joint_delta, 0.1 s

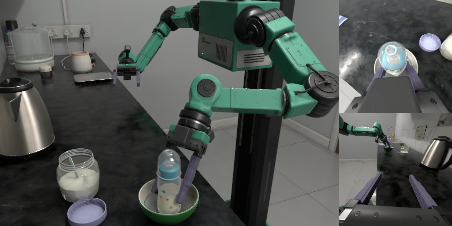R joints 73 88 -118 103 3 55 -134, 400 -191 104, 26 94 -23, 96 -27 0, 80. L joints -14 58 1 118 21 -72 63, 475 448 60, 52 37 -77, 57 -82 0, 48. Torso joints 781. Camera 656 912 441, -34 -86 -38, -93 37 0

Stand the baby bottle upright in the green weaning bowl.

L500499498500498500501495
